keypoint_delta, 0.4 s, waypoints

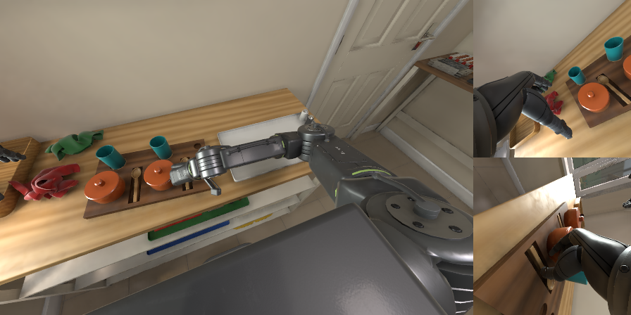R -178 493 257, -15 87 47, -95 1 -32, 16, tips 12 19 104, 13 59 105, 6 36 61, -8 34 54, -18 33 49. L -477 292 157, 0 100 0, 34 0 -94, 81, tips 13 10 103, 18 -89 104, 3 -90 105, -11 -90 102, -24 -88 86. Base. Head -20 55. Camera 1402, 0 82 57, 100 0 0

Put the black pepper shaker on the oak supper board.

R501493500496499498504499501t500500500i500501500m499500501r500500501l500500501 L500500500500500500500500500 B500500500 E501500
